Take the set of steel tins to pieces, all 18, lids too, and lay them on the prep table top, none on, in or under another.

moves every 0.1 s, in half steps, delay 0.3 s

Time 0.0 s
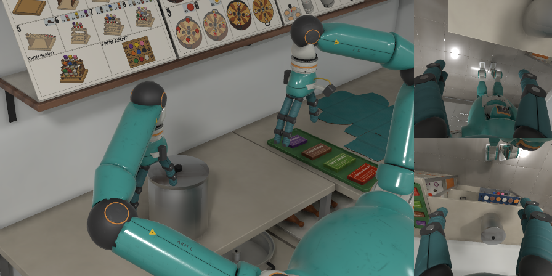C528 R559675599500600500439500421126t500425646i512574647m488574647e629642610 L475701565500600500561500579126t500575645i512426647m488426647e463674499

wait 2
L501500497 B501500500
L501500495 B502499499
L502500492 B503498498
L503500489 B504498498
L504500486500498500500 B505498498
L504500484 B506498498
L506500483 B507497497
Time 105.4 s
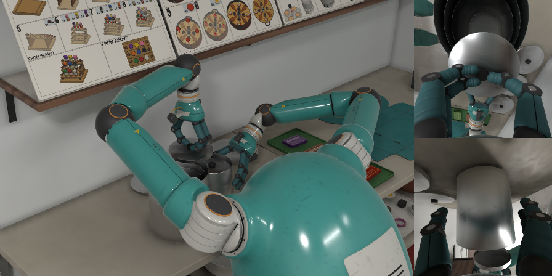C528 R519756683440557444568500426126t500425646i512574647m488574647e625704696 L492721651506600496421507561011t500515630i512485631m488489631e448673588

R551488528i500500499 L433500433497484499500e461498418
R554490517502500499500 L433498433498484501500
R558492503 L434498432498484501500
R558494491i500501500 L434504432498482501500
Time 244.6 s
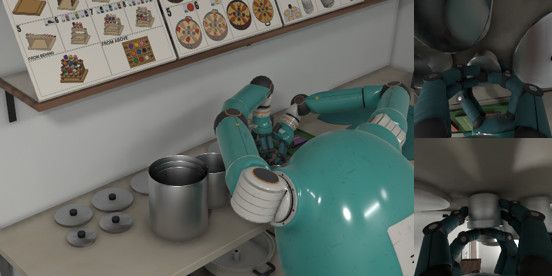C528 R551767716443564448568500427051t500467645i512534647m488536646e652711722 L549760714503600493462508592012t500516629i512487631m488486631e522700647

L502492499
L500492500
L500494500
hold
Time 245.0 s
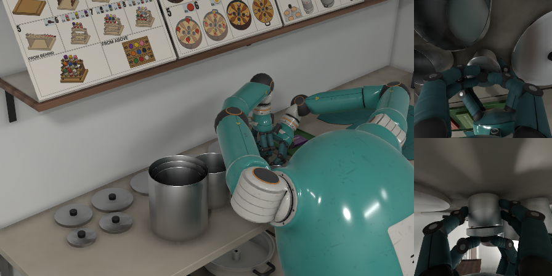C528 R551768716444564448568500427051t500467645i512534647m488536646e652711722 L550758714503600493462507592012t500516629i512487631m488486631e522699647

hold
hold
L499484498
L499466498
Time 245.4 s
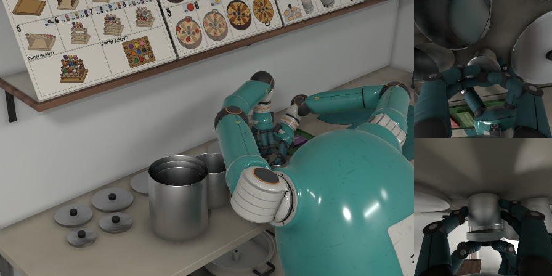C528 R551768716444564448568500427051t500467645i512534647m488536646e652711722 L550757714503600493462507592012t500516629i512487631m488486631e522698647

L499448498
L497434495
L493426483500498500500
L491426468
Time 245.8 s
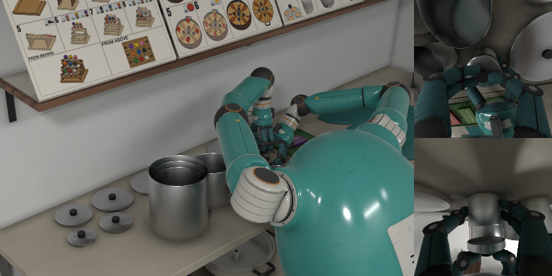C528 R551768716444564448568500427051t500467645i512534647m488536646e652711722 L549750713503600493462507592012t500516629i512487631m488486631e522695647

L483450447500494500500
L479478429500488500500t500488493i500511493m500512493
L477496418497486499500t500486492i500512493m500513492
L478498415497488499500t500485490i500514491m500515491
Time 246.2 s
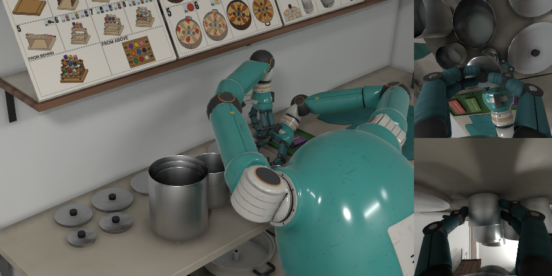C528 R551768716444564448568500427051t500467645i512534647m488536646e652711722 L547736707503600494460507591012t500516629i512487631m488486631e512686644

L477502414499488498500
L476502412499486498500
L476502412497486499500
L478502411497486499500
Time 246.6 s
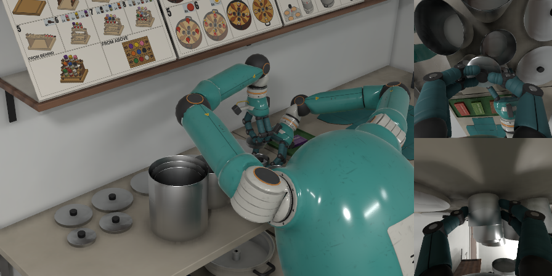C528 R551768716444564448568500427051t500467645i512534647m488536646e652711722 L542735688503600495451506587012t500516629i512487631m488486631e493684634

L479502413497488499500
L479500413497488499500
L476500412498486501500
L476502412498486501500
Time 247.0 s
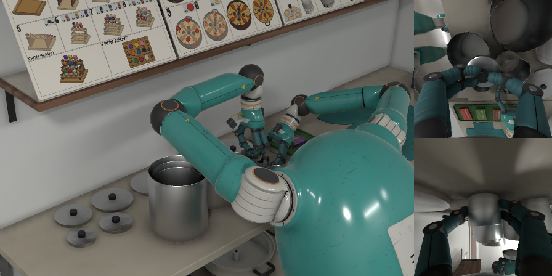C528 R551768716444564448568500427051t500467645i512534647m488536646e652711722 L537735669504600495443507582012t500516629i512488631m488486631e479684623

L476510416499488498500
L477522421499490498500
L477546437497494499500
L480570458
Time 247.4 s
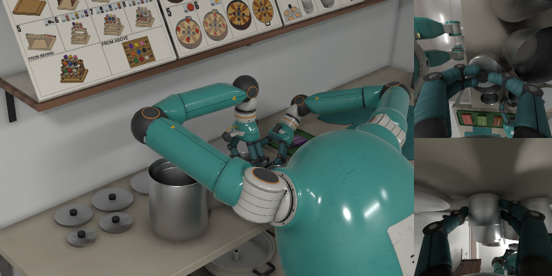C528 R551768716444564448568500427051t500467645i512534647m488536646e652711722 L532736650504600496435506576012t500516629i512488631m488486631e468683610

L483584480t500487492i500511493m500513492
L490588492t500490494i500509494m500511493
L494584497t500489494i500510494e496544500
L499574498t500487492i500511493m500513492
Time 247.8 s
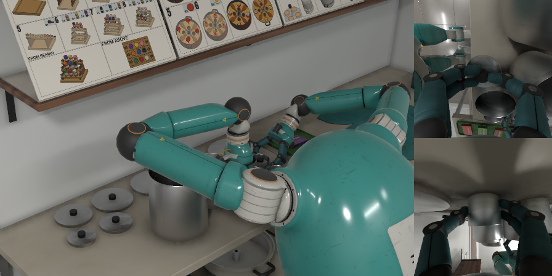C528 R551768716444564448568500427051t500467645i512534647m488536646e652711722 L528750640505600495433507574012t500516629i512488630m488486631e462691602

L500558500t500485491i500512492m500514491
L500544500i500513492m500515491
L500526500m500514491
Lt500489494i500510494m500512493
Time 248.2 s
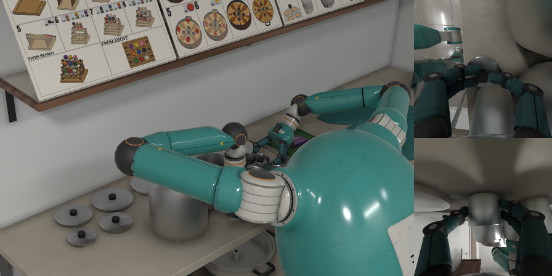C528 R551768716444564448568500427051t500467645i512534647m488536646e652711722 L527766640505600494433508574012t500516629i512488630m488486631e462701602

Lt500490494i500509494m500511493
L500500500
hold
L500502500
L500506500
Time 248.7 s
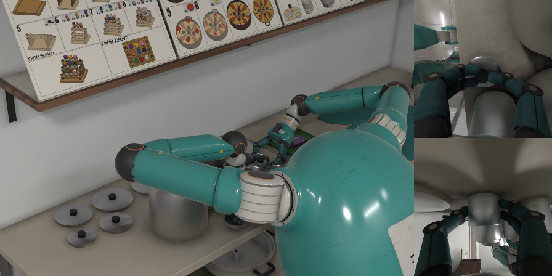C528 R551768716444564448568500427051t500467645i512534647m488536646e652711722 L527769640505600495433507574012t500516629i512488630m488486630e462703603

L500508500
L500508500
L500506500
L501506502
L501508502
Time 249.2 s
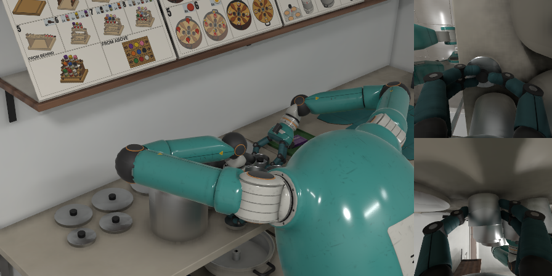C528 R551768716444564448568500427051t500467645i512534647m488536646e652711722 L527771640505600494433507574012t500516629i512488630m488486630e462704603

L500508500
L502508499
L502508499
L500500500t500488494i500510495m500512494
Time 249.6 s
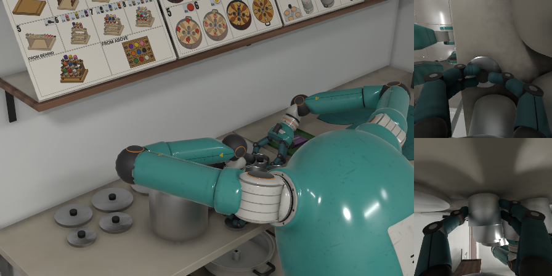C528 R551768716444564448568500427051t500467645i512534647m488536646e652711722 L527772640505600495433507574012t500516629i512488630m488486630e462705603

hold
L500500500
hold
hold
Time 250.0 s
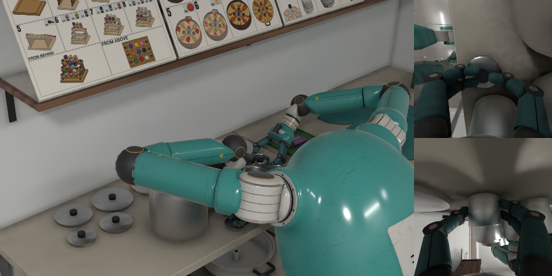C528 R551768716444564448568500427051t500467645i512534647m488536646e652711722 L527772640505600495433507574012t500516629i512488630m488486630e462705603

hold
Lt500493496i500505497m500507496
Lt500499500i500501500m500501500
Lt500501500i500499500m500499500
Lt500503500i500497500m500497500
Lt500504500i500496500m500496500
Lt500507501i500491500m500493500
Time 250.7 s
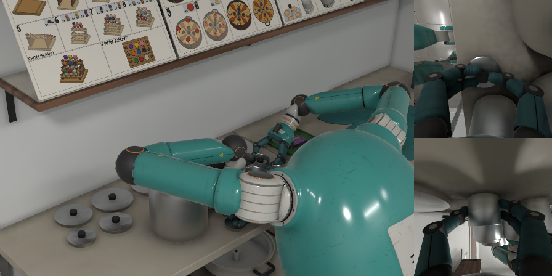C528 R551768716444564448568500427051t500467645i512534647m488536646e652711722 L527772640505600494433507574013t500517629i512488630m488486630e462705603

Lt500507501i500491500
Lt500506501i500494500
Lt500505501
hold
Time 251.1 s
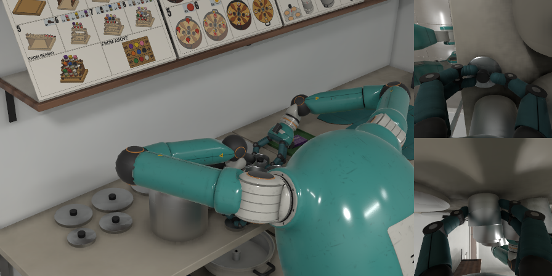C528 R551768716444564448568500427051t500467645i512534647m488536646e652711722 L527772640505600495433507574025t500522629i512481630m488480630e462705603

L500500500t500502501
L500496500
L500488500t500500501
L500474500t500498500
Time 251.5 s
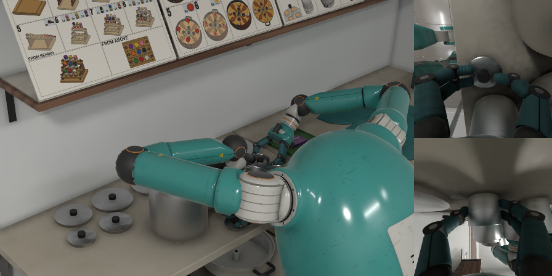C528 R551768716444564448568500427051t500467645i512534647m488536646e652711722 L527772640505600495433507574031t500526629i512478630m488478630e462705603

L500456500t500497499
L500438500
L500422500500498500500t500498500
L500412500
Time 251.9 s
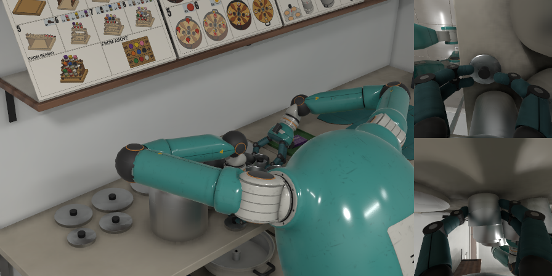C528 R551768716444564448568500427051t500467645i512534647m488536646e652711722 L527767640505600495433507574030t500525630i512478630m488478630e462701603

L500412500
L500416500e505444492
L500426500
L500444500
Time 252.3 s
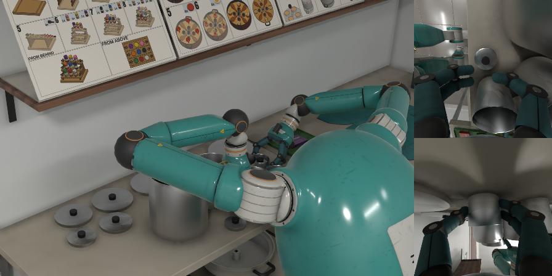C528 R551768716444564448568500427051t500467645i512534647m488536646e652711722 L527748640505600495432507573028t500523630i512478630m488478630e462691601

L500464500
L500484500
hold
hold
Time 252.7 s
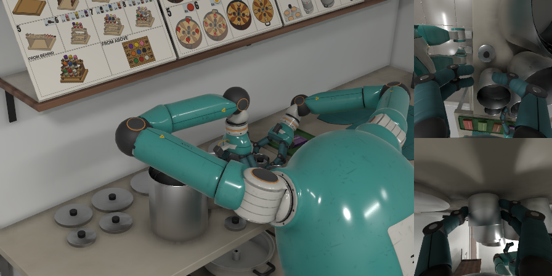C528 R551768716444564448568500427051t500467645i512534647m488536646e652711722 L527736640505600495432507573028t500523630i512478630m488478630e463683600

Lt500501502i500498502m500499502
Lt500511510i500489510m500489510
Lt500527516i500470517m500470517
Lt500543515i500456515m500456515
Lt500538508i500460507m500460507
Lt500524501
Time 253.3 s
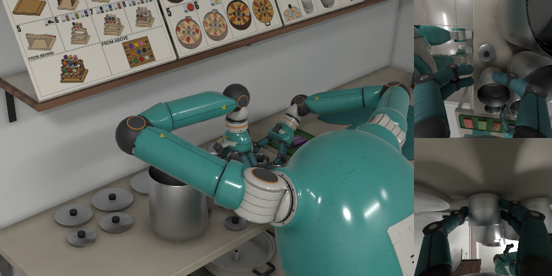C528 R551768716444564448568500427051t500467645i512534647m488536646e652711722 L527735640505600495432507573039t500528635i512472636m488472636e463683600

Lt500513497i500489498m500489498
hold
Lt500504499
hold
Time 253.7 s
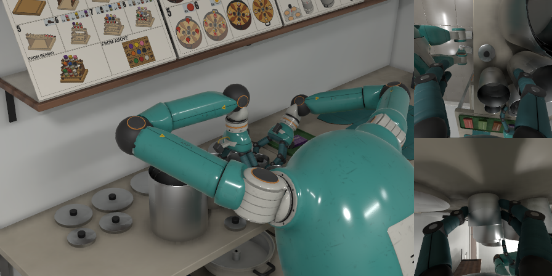C528 R551768716444564448568500427051t500467645i512534647m488536646e652711722 L527735640505600495432507573125t500570647i512428647m488428647e463683600

Rt500513497i500490498m500490498 L501500506500502500500t500490500i500507500m500507500
Rt500501500i500499500m500499500 L506500518500504500500t500488500i500512500m500512500
Rt500499500i500501500m500501500 L510500533500504500500t500489500i500511500m500511500
Rt500497500i500503500m500502500 L515502549500506500500t500492499i500510499m500510499
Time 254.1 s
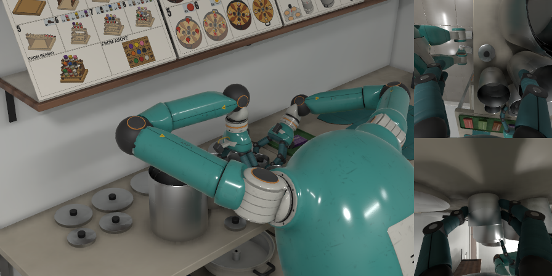C528 R551768716444564448568500427051t500467645i512534647m488536646e652711722 L527735640505600495432507573126t500575646i512426647m488426647e463683600

R504498502t500497500i500504500m500504500 L519502561500508500500t500493500i500511500m500511500
R510496508t500492500i500507500m500507500 L523502570500510500500t500494500i500511500m500511500
R516492516t500489500i500508500m500509500 L525500574501512502500t500494500i500512500m500512500
R525486522t500491500m500505500 L524500576501512502500t500494500i500511500m500511500
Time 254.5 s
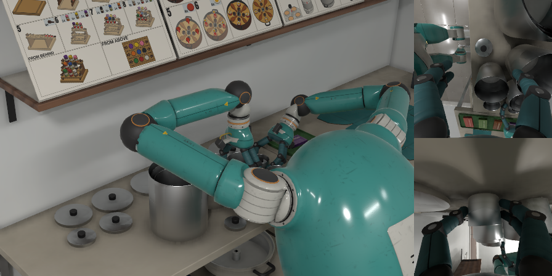C528 R551768716444564448568500427056t500465645i512536647m488538646e652711722 L530735648505600494436508576103t500561646i512440647m488440647e468684609

R532482527t500495500m500502500 L524498576502510499500t500493500i500511500m500511500
R540482528 L524498576502510499500t500492500i500512500m500512500
R539482523499496498500 L524500576503510501500t500492500i500512500m500512500
R535486516497486499500 L523500575503510501500t500491500i500512500m500512500
